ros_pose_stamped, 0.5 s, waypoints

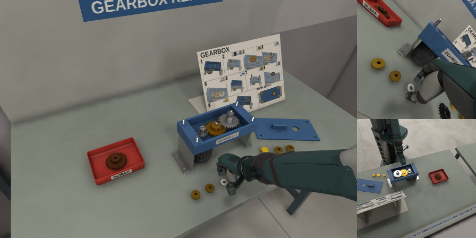R 419 -287 27, 0 0 -100, 76 -65 0, 21, tips 15 22 125, 15 73 126, 6 43 74. Base. Camera 369 170 699, 32 -65 -69, -88 -47 3
pose: {position: {x: 0.4193, y: -0.2870, z: 0.0268}, orientation: {x: 0.908, y: 0.418, z: 0.001, w: 0.000}}
gripper: {position: 0.0214}
thumb: {thumb_x: 0.0153, thumb_y: 0.0216, thumb_z: 0.1246}
index: {index_x: 0.0150, index_y: 0.0727, index_z: 0.1256}
middle: {middle_x: 0.0060, middle_y: 0.0433, middle_z: 0.0738}
base: {forward: 0.0000, left: 0.0000, turn_left: 0.000}

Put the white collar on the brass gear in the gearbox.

pose: {position: {x: 0.4179, y: -0.2870, z: 0.0149}, orientation: {x: 0.908, y: 0.419, z: 0.002, w: 0.001}}
gripper: {position: 0.0217}
thumb: {thumb_x: 0.0152, thumb_y: 0.0217, thumb_z: 0.1246}
index: {index_x: 0.0147, index_y: 0.0726, index_z: 0.1256}
middle: {middle_x: 0.0059, middle_y: 0.0438, middle_z: 0.0737}
